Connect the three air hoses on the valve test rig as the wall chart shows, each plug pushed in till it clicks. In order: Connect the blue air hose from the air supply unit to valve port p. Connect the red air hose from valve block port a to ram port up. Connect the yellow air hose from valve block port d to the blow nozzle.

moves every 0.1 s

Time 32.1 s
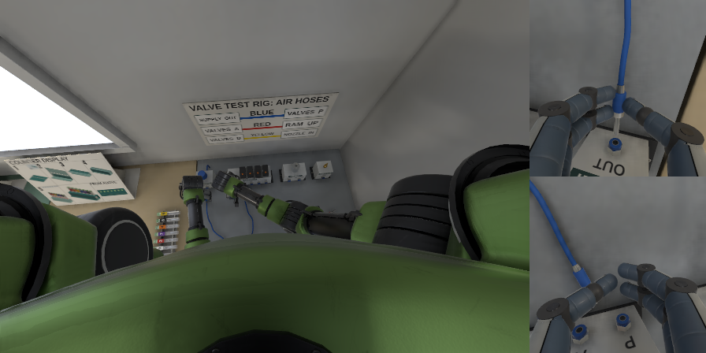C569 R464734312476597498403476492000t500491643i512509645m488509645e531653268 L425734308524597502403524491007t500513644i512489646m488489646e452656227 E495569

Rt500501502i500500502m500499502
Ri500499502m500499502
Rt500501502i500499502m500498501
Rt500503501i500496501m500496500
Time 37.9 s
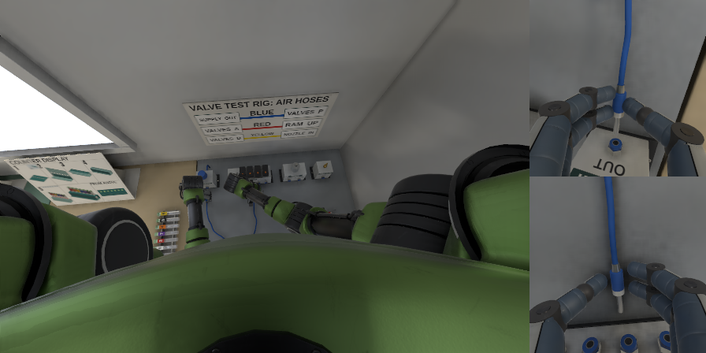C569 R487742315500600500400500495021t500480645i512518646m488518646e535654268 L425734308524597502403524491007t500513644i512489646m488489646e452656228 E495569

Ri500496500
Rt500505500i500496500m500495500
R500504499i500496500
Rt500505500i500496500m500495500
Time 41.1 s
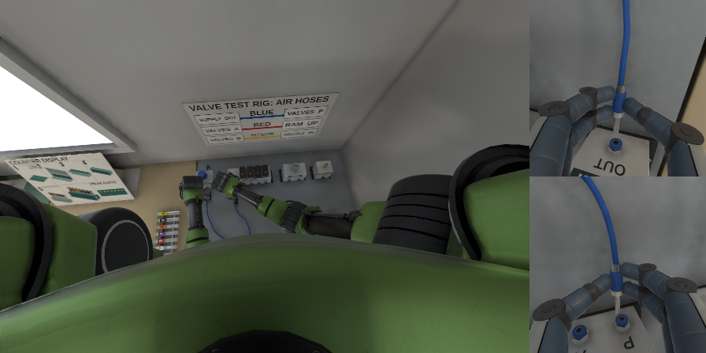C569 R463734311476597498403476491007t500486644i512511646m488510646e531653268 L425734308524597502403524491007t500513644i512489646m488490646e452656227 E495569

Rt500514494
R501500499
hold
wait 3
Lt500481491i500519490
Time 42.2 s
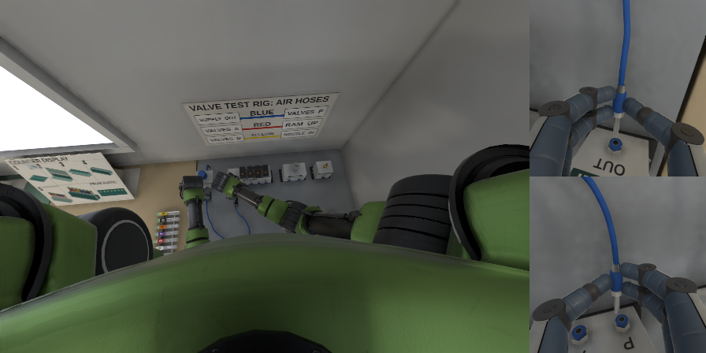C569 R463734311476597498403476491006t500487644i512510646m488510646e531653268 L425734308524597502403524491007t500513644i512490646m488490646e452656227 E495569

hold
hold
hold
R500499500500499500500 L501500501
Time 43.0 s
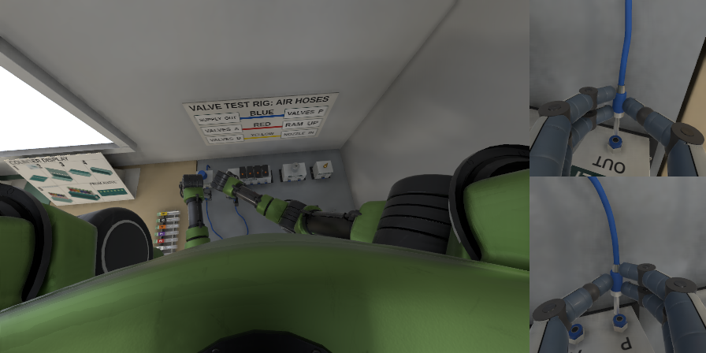C569 R463734313477597496404476488006t500487644i512510645m488510646e530652269 L425734310524597502403524492007t500513644i512490646m488490646e451656229 E495569

R499500511501498501500 L500500512
R500500511501499500500 L500499511
R501500511 L500499510
R501500509t500505498i500497499m500496499 L501499509
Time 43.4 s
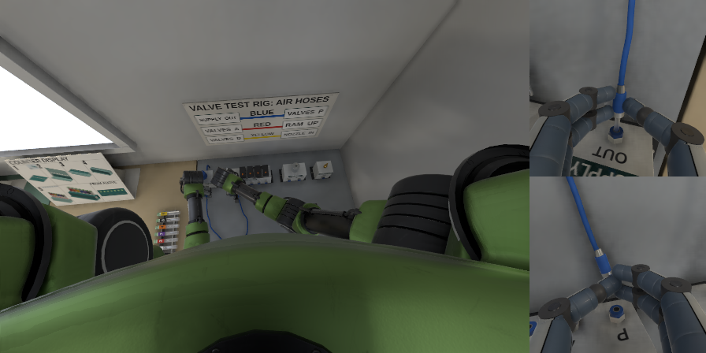C569 R462735317476597497404476485000t500495641i512503643m488502643e528651271 L425734314524597502403524492007t500513644i512490646m488490646e450657233 E495569

R501500507t500506498i500496499m500496499 L501499507t500485494i500515493m500513495
Rt500502500i500500501m500500501 Lt500495498i500505498m500504498
Rt500492502i500508502m500509502 L501499504t500501500i500499500m500499500
Rt500486504i500514503m500514503 Lt500502500i500498500m500498500
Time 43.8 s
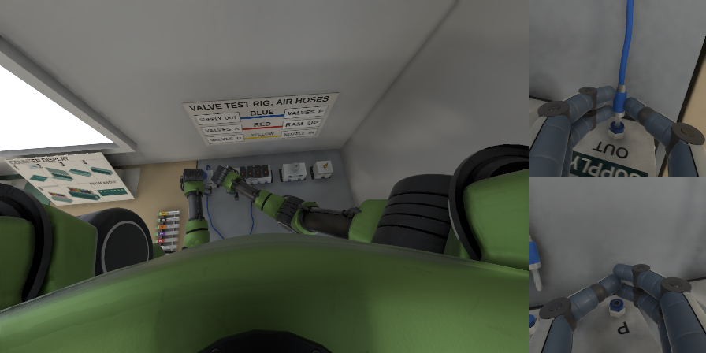C569 R462735319476597497404476485000t500494642i512505644m488505644e527651273 L425734316524597501403524492010t500515644i512489646m488489646e449657235 E495569

Rm500513503 Lt500502500i500497500m500497500
Rt500492502 L501499500
Ri500504501
Rm500502500 Lt500500499
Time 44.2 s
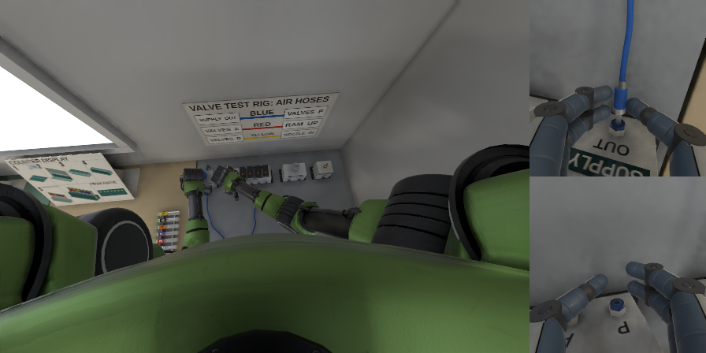C569 R462735319476597497404476485019t500481645i512517647m488517647e527651272 L424734316524597502403524492014t500517644i512486646m488486646e449657235 E495569

Ri500501500 L501499498
R501501496500503500500 L501501495
R501502494499506500500t500504500i500495500m500495500 L501502491500499500500t500500502i500503501m500503501
R501502494499506500500 Lt500499502i500504501
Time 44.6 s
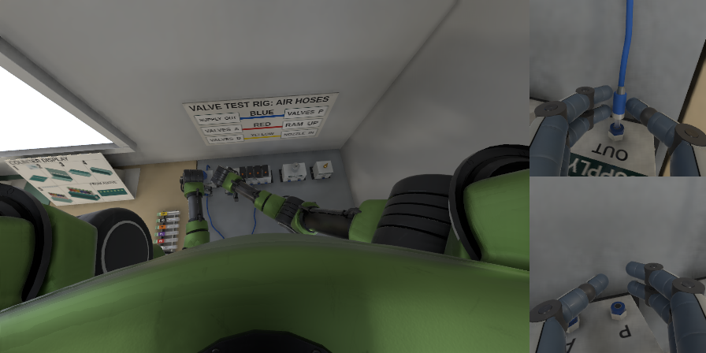C569 R462735317476597497403476490016t500483645i512516647m488516647e527651272 L425735314524597502403524492014t500517645i512487647m488487647e450657234 E495569

Rt500504500i500495500m500494500 Li500505500m500504500
Rt500505500i500495500m500494500 L501499498t500496501i500506500m500506500
Ri500495500m500494500 Lt500501500i500506500m500501500
R501499500t500505500i500495500m500494500 Lt500491496i500507497m500507497
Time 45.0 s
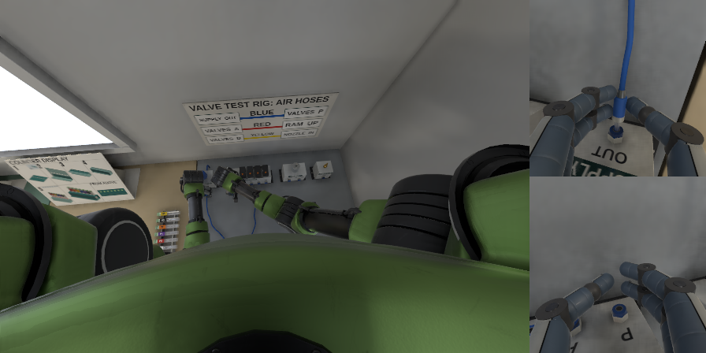C569 R462736317476597497403476491005t500488645i512510647m488509647e527651272 L424735314524597502403524491011t500517646i512491648m488489647e450657233 E495569

Rt500505500i500494500m500494500 Lt500482491i500513493m500514493
Rt500505500i500495500 Lt500475487i500518490m500519490
Rt500505500
R501500502t500506498i500495498m500494498 L501499501i500518491m500519491
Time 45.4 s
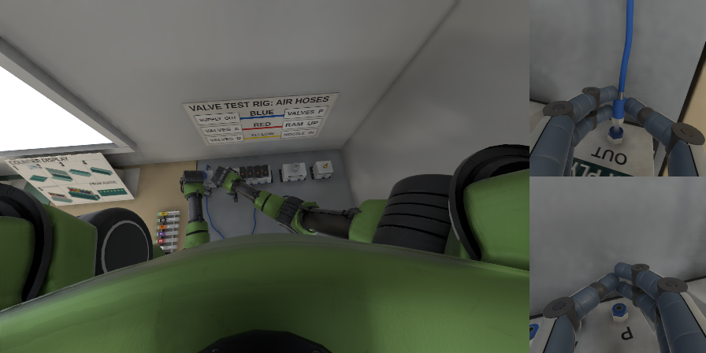C569 R462736317476597497403476491000t500494645i512505647m488505647e527651272 L425735314524597502403524492007t500514644i512492646m488490646e450657233 E495569

R501500505t500513493i500489494m500489494 L500499504
R500499508t500515492i500487494m500487494 L499499509
R499498510t500521487i500483491m500483490 L499499513
R499499512i500483491m500483490 L499499515
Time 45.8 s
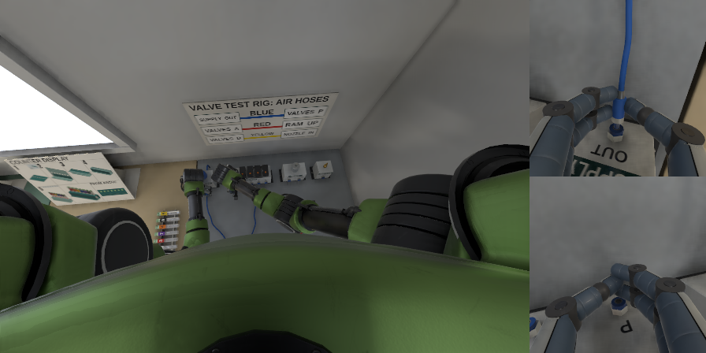C569 R462735321476597497403476491000t500498643i512501645m488501645e526650274 L424735316524597501403524491007t500514644i512492646m488490646e449657236 E495569

R499500512m500484491 L499498517
R500500512m500484491 L498498519
R499500512 L498499518
R499499511
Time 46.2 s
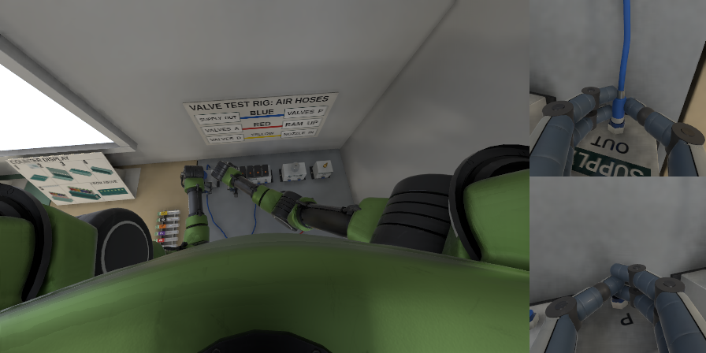C569 R462735324476597496403476491000t500498643i512501645m488500645e524649278 L424735320524597500403524491007t500514644i512491647m488490646e448657241 E495569

L499498514
hold
hold
R499500501 L500498505
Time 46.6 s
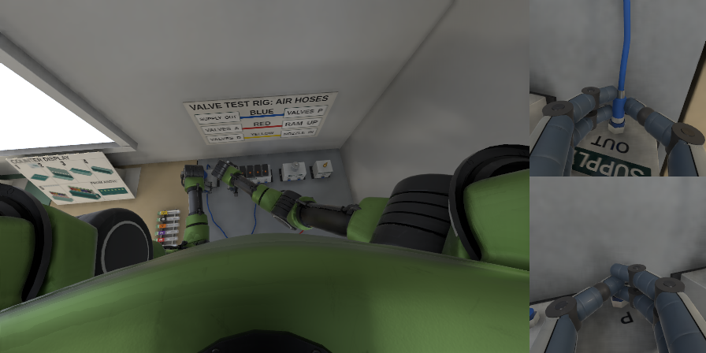C569 R462735325476597496403476491000t500498643i512501645m488500644e524648279 L424735321524597500403524491007t500514644i512491647m488490646e448658242 E495569

R500500495m500486492 L501498498
R500500493t500509494i500493495m500494496 L501498496t500484493i500511494m500512494
Rt500493500i500508500m500509500 Lt500497499i500498498m500500498
Rt500481502i500518501m500514501 Lt500507501i500489500m500491500
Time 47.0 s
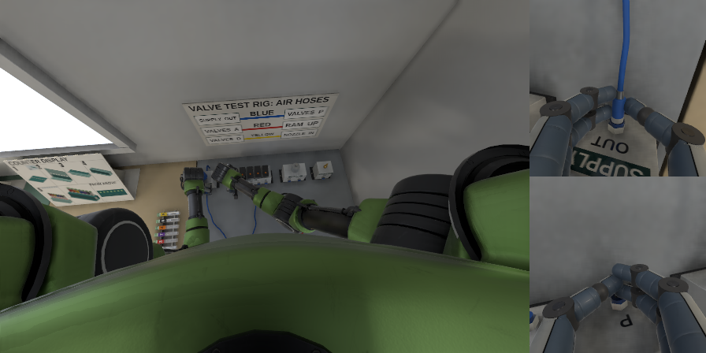C569 R462735321476597497403476491000t500495642i512505644m488504644e526649274 L424735317524597501403524491009t500515644i512489646m488488646e449657236 E495569

Rt500481503i500516502m500516502 Lt500508501i500488500m500490500
Ri500513502m500516503 Lt500509502i500489501m500490501
Rm500510501 Lt500504501i500495500m500496500
Rm500505500 Li500499500m500499500
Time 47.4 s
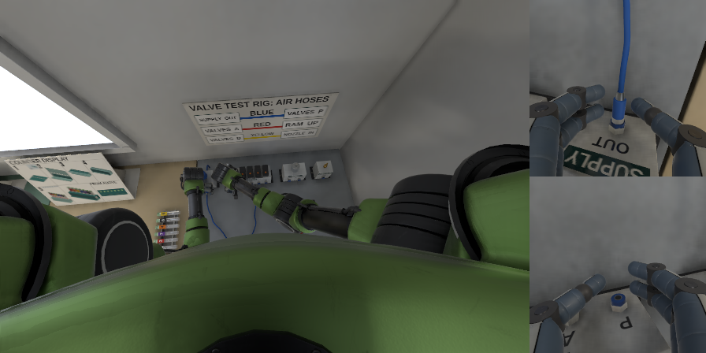C569 R462735321476597497403476491025t500478645i512520647m488520647e526650274 L424735317524597502403524491028t500523646i512478646m488478646e449657237 E495569

R501500500 Lt500499500
Ri500501500
hold
hold
hold
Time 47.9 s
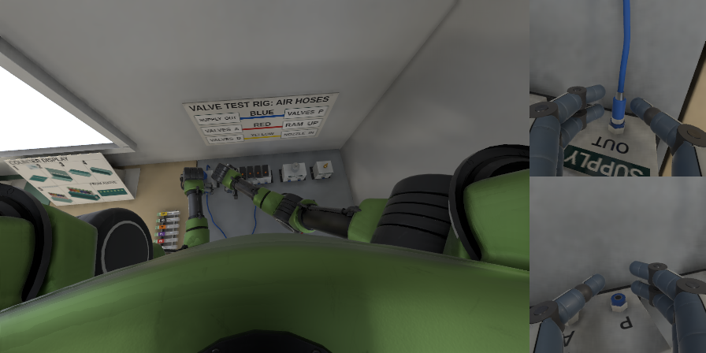C569 R462735321476597497403476491026t500478645i512521647m488521646e526650274 L424735317524597502403524491027t500522645i512479646m488479646e449657236 E495569

R503495498t500499500i500501500 L500496499
R505490498t500498500i500502500m500502500 L499493499t500501500i500499500m500499500
R512483496500502499500 L498488497
R521480495501505499500 L500484495t500502500i500498500
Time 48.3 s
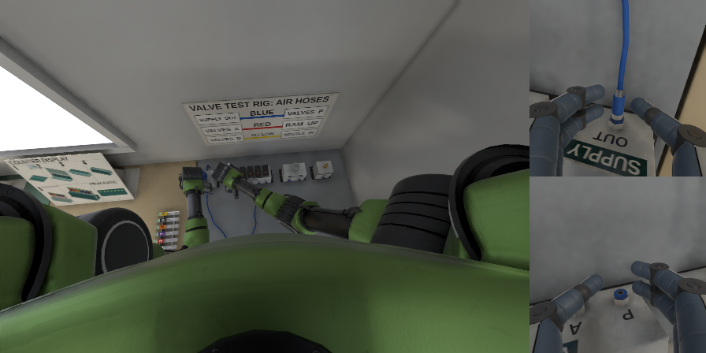C569 R464732320477597498403476493029t500476645i512522647m488523646e528651273 L424732317524597502403524491028t500523646i512478646m488478646e449657236 E495569

R535482491501509499500 L507483494500501501500m500499500
R547486488500512499500 L516484493500501502500
R557492484500515499500 L527488491500502503500
R562496483500517499500 L535491490500502504500
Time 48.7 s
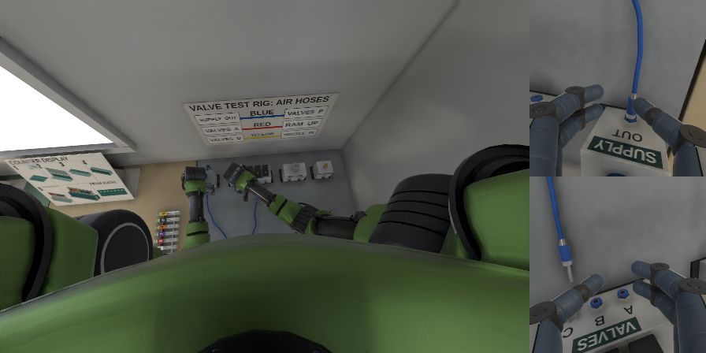C569 R480727316478597502403477507030t500476645i512523647m488523646e541655265 L429727315521598501403522493030t500524646i512477646m488477647e450657232 E495569

R563498482500518501500 L540494493500502504500
R563497483500518502500 L543496496500502504500
R563498482500518502500 L544498499500503504500
R563500482501518502500 L545500500500503504500
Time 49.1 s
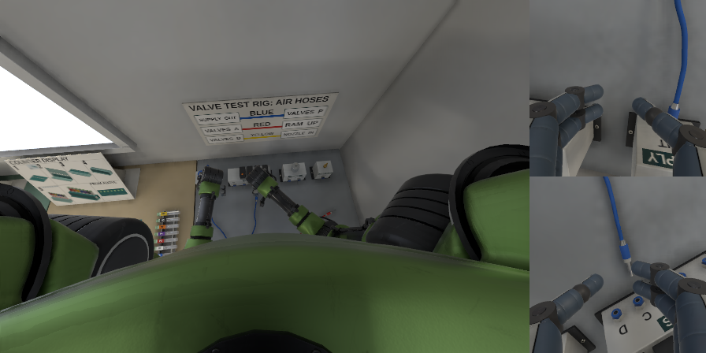C569 R502726311476597507407475528030t500476645i512523647m488523646e557658253 L444726314516599501401516496030t500524646i512477646m488477647e446656229 E495569

R563501483501518501500 L545501501500503503500
R561500483500518500500 L545502501500502503500
R560500484499518498500 L544501500499502503500
R560500485499518497500 L543500497499503503500
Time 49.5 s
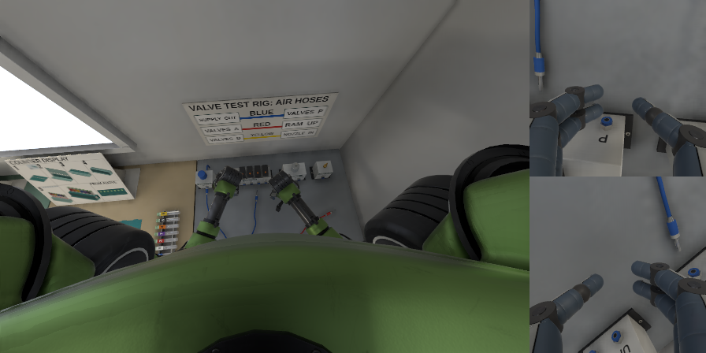C569 R524727305478597511416475548030t500476645i512523647m488523646e567656238 L459727314511599500401511498030t500524646i512477646m488477647e443657233 E495569

R560499485498518496500 L543499497500503503500
R560498483497518495500 L543501496500503504500
R562499483496518495500 L542505497500502504500
R564501484496518494500 L541508498500502503500
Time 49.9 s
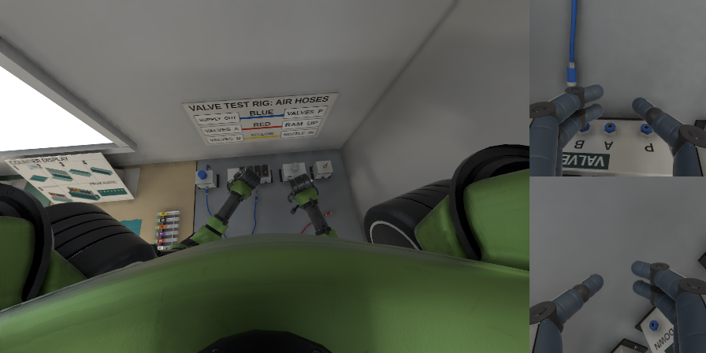C569 R545726300485598512427481566030t500476645i512523647m488523646e567653225 L474728313505600500400505502030t500524646i512477646m488477647e443657239 E495569

R562504484495518494500 L541510497500502503500
R560505484494518493500 L540511497500503503500
R559505483494518494500 L536512497499503503500
R561504484495518494500 L530514499499502502500
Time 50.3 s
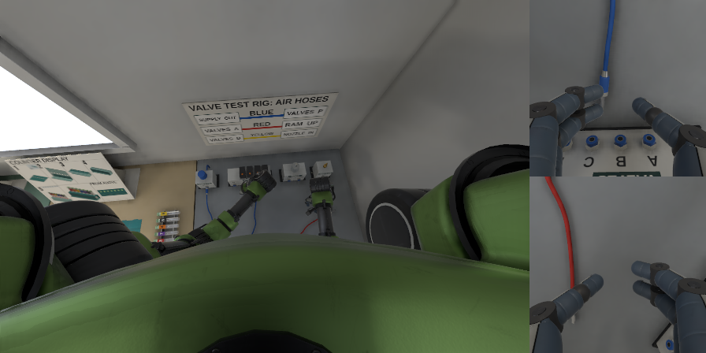C569 R567728294493599508443490581030t500476645i512523647m488523646e556652220 L487732312501600500400501505030t500524646i512477646m488477647e448658247 E495569

R560504485496518496500 L520516499500501501500
R557504487496516497500 L511517499
R545504489497513498500 L504515499500500500500
R532503492498509498500 L502511499
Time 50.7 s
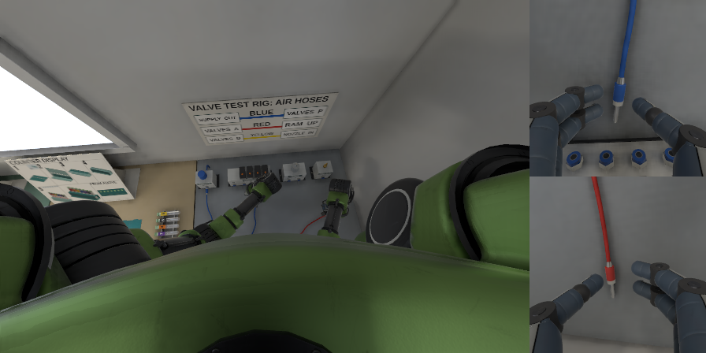C569 R585729290496600505459494591030t500476645i512523647m488523646e545653226 L492738312500600500400500505030t500524646i512477646m488477647e452657251 E495569

R517502495499505498500
L500502499
hold
hold
hold
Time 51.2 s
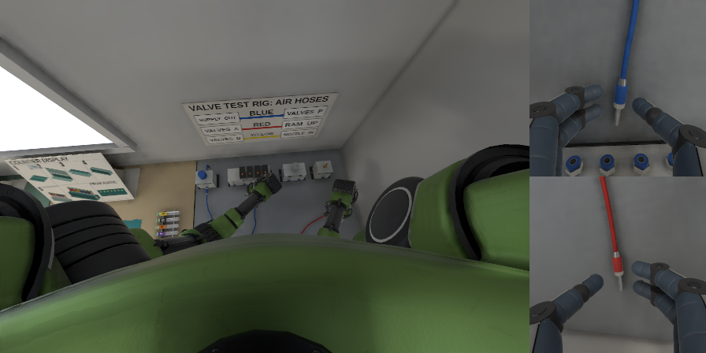C569 R588730289498600504461496592030t500476645i512523647m488523646e544653228 L492739312500600500400500505030t500524646i512477646m488477647e453657251 E495569

hold
hold
R499500500 L498500499
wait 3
L499501498500501499500t500496500i500503500m500504500
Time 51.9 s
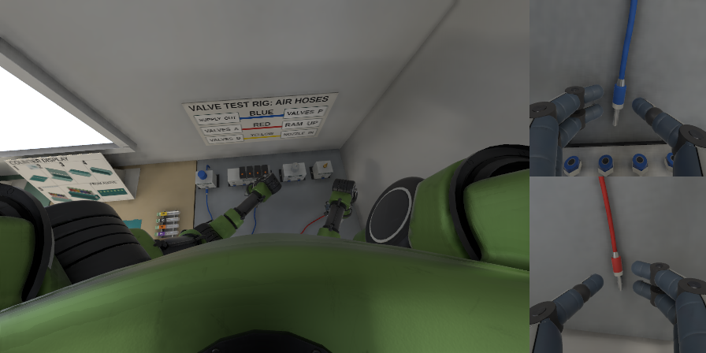C569 R588730289498600504461496592030t500476645i512523647m488523646e544653228 L491739312500600500400500505030t500524646i512477646m488477647e453657251 E495569

L499504497500502498500t500496499i500502500m500503500
L498507497t500488496i500508498m500509498
L499510498500502500500t500498500i500501500m500502500
L499509498t500492498i500506499m500507498
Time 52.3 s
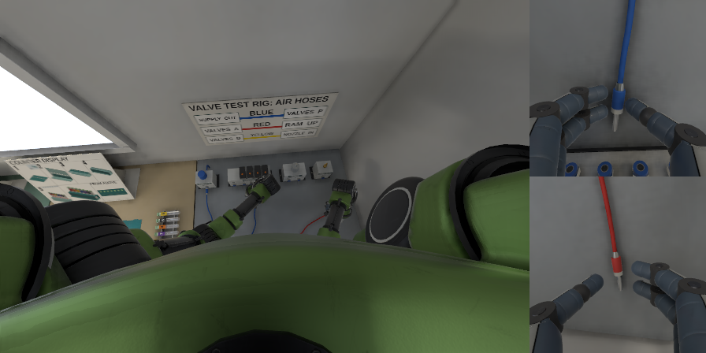C569 R588730289498600504461496592030t500476645i512523647m488523646e544653228 L491741311502600500400502507017t500516643i512482645m488483646e452657251 E495569

L500507498500501502500t500504502i500499501m500498501
hold
Lm500496501
Lt500505501m500496501
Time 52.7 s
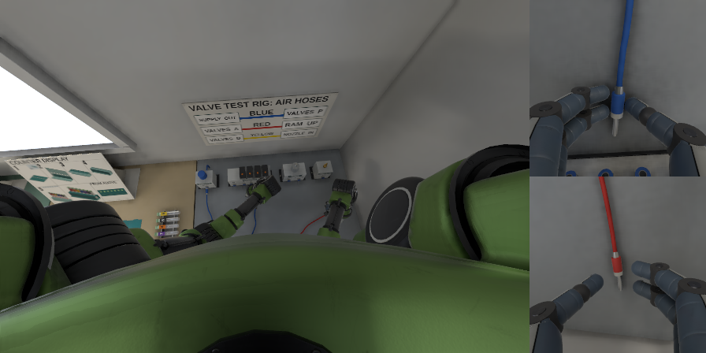C569 R588730289498600504461496592030t500476645i512523647m488523646e544653229 L491742311500600500400500508017t500517644i512483646m488484646e453657251 E495569

Lt500499501i500502501m500502501
Lt500498501i500503501
L498503498t500497501m500503501
Lt500496500i500505500m500505500
Lt500495500i500505500m500505500
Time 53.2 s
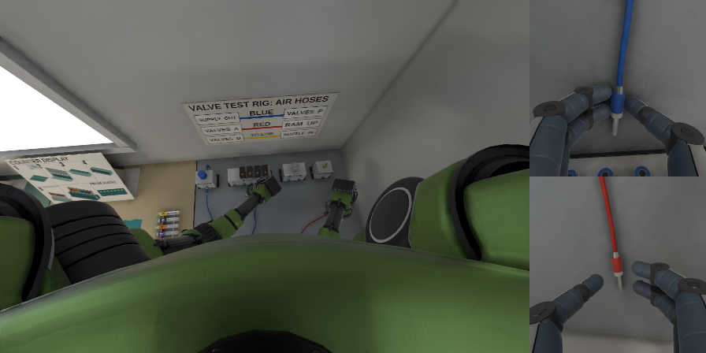C569 R588730289498600504461496592030t500476645i512523647m488523646e544653229 L491742311500600500400500508013t500516645i512485647m488486647e453657251 E495569

L499504498i500505500m500505500
Lt500496499i500503499m500503499
L499505498t500487494i500510496m500510496
L499504498t500478488i500516492m500516492
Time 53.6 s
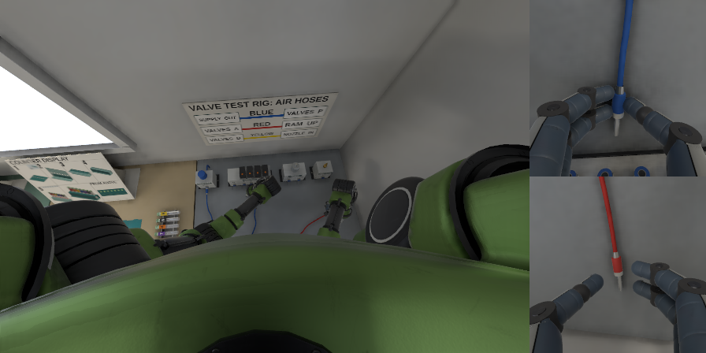C569 R588730289498600504461496592030t500476645i512523647m488523646e544653229 L491742311500600500400500508008t500513645i512488646m488488646e453657251 E495569

L498500498t500476487i500518491m500518491
L498494497
L498484498t500478489i500518492m500518492
R499499499 L499477500
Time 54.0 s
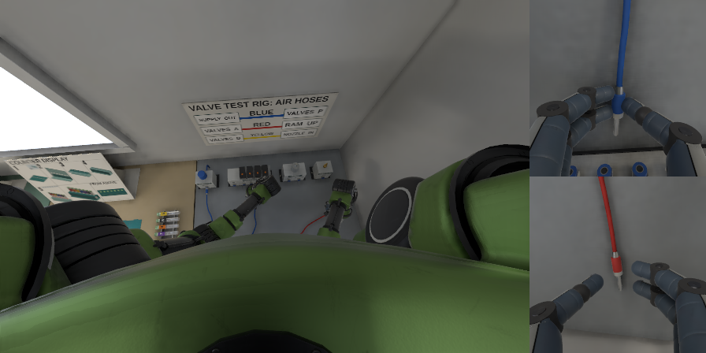C569 R588730289498600504461496592030t500476645i512523647m488523646e544653228 L491739311500600500400500508007t500512644i512488646m488489646e452657250 E495569

L500481500
L500490499
L500497499
hold
hold
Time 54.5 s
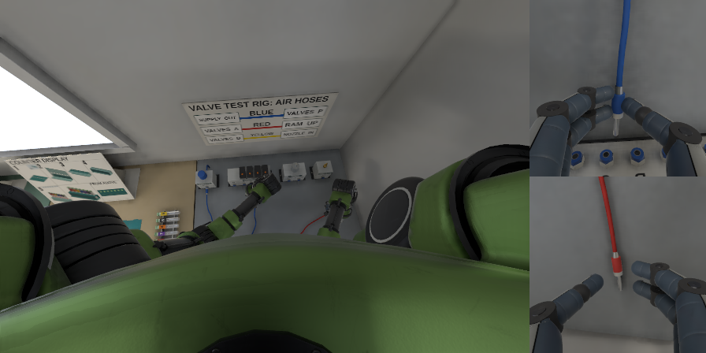C569 R588730289498600504461496592030t500476645i512523647m488523646e544653228 L491736311500600499400500508007t500512644i512488646m488489646e451657249 E495569

L497492496
L493483492500499499500
L485470488500497496500
L476462486500495494500
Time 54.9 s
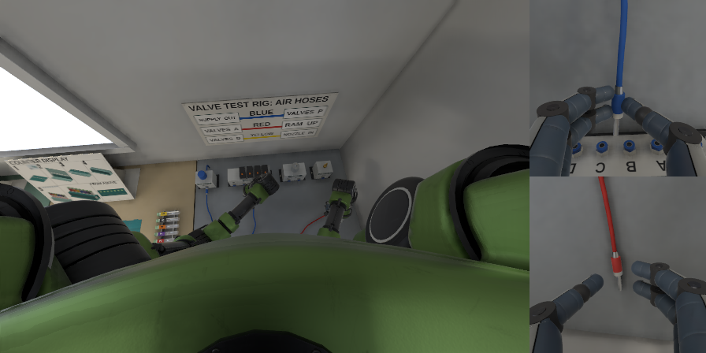C569 R588730289498600504461496592030t500476645i512523647m488523646e544653228 L488729308502600499400502506007t500512644i512488646m488489646e448658246 E495569

L465465488500494495500
L458476491500493497500t500479489i500519491m500519491
L454498495500492502500
L454516498500492505500
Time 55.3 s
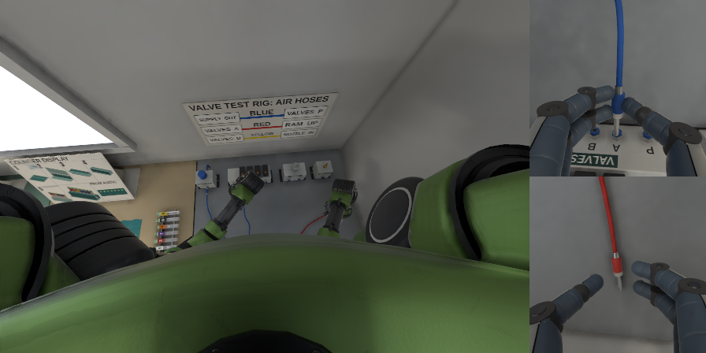C569 R588730289498600504461496592030t500476645i512523647m488523646e544653229 L474723306505600500400505497007t500512644i512488646m488489646e441657236 E495569

L460528501500493506500
L468529504500495504500
L480524509500497503500
L489517513
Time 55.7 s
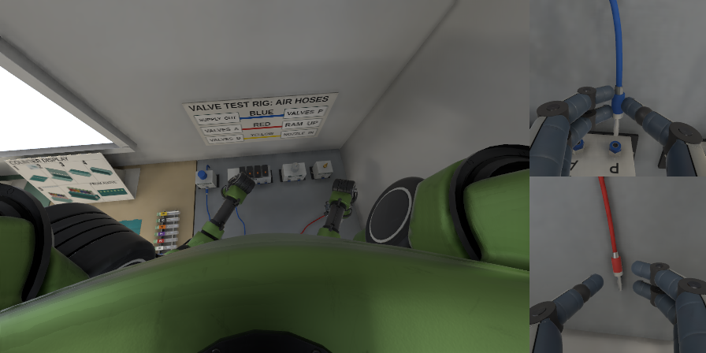C569 R588730289498600504461496592030t500476645i512523647m488523646e544653228 L463732308500600500400500492007t500512644i512488646m488489646e441657235 E495569

L496510512
L499506509
hold
L499501501
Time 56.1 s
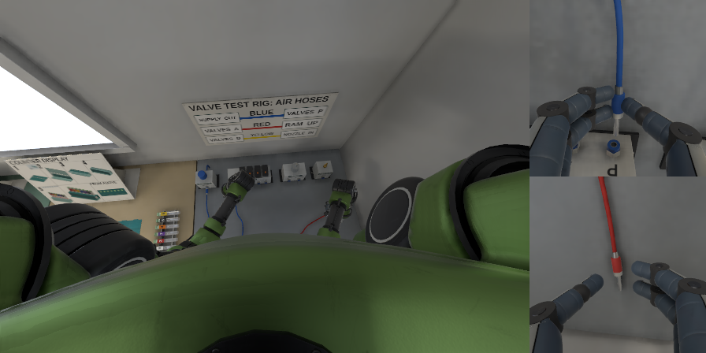C569 R588730289498600504461496592030t500476645i512523647m488523646e544653228 L463734311500600500400500492007t500512644i512488646m488489646e443657238 E495569

hold
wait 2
L500500502
L500500504501501500500
L500499507501502499500
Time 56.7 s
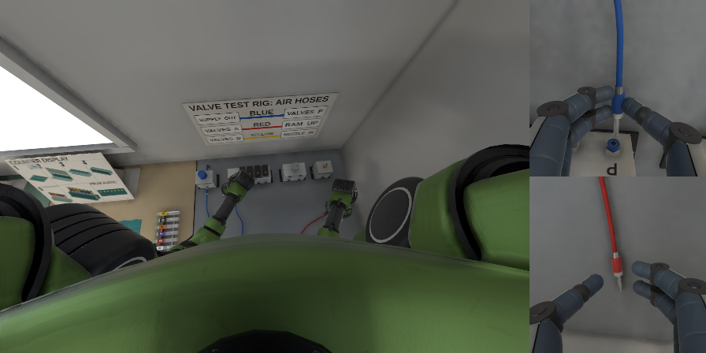C569 R588730289498600504461496592030t500476645i512523647m488523646e544653228 L462734312500600500400500492007t500512644i512488646m488489646e443657238 E495569

L499499509501503499500
L498499511
L498499511
L498499511
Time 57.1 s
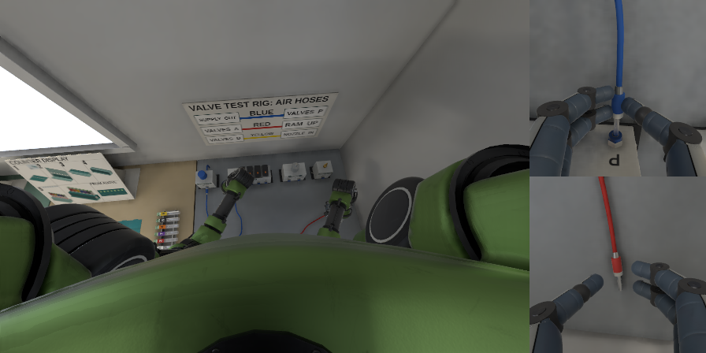C569 R588730289498600504461496592030t500476645i512523647m488523646e544653228 L462734316501600501400501494007t500512644i512488646m488489646e444657240 E495569

L499500511
L500500509
L500499507t500485493i500515493m500515493
Lt500495498i500505498m500505498
